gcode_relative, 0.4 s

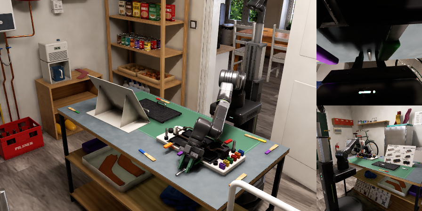R 894 248 17, 58 1 -82, -3 100 0, 34. Base. Camera 1829 1005 875, -65 -65 -40, -71 71 1

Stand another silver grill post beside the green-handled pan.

G91 G1 X-0.5 Y-0.4 Z-1.3 A0.4 B-0.2 C0.5 S0.3
